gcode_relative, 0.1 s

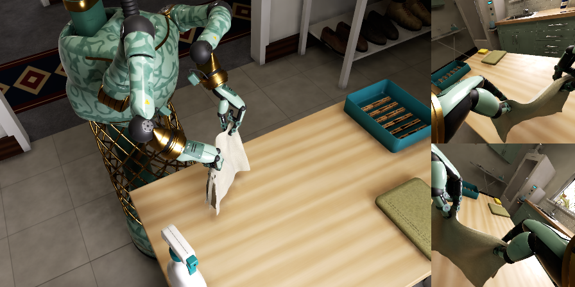R 379 -318 949, 15 25 -96, 99 0 15, 0, tips 14 33 103, 14 45 104, 5 38 52. L 377 -199 949, -6 -51 -86, -98 -14 15, 0, tips 11 -34 104, 14 -46 105, 6 -38 52. Camera 591 -831 1626, -25 63 -73, 95 31 -6

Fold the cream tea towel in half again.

T1 G91 G1 X-5.7 Y0.0 Z0.2 A-0.2 B2.7 C1.5 S0.0
T2 G91 G1 X-7.9 Y0.1 Z0.5 A-0.2 B1.5 C0.7 S0.0
T2 M100 (thumb) -0.6 3.5 2.5
T2 M100 (index) -0.5 -3.5 2.5
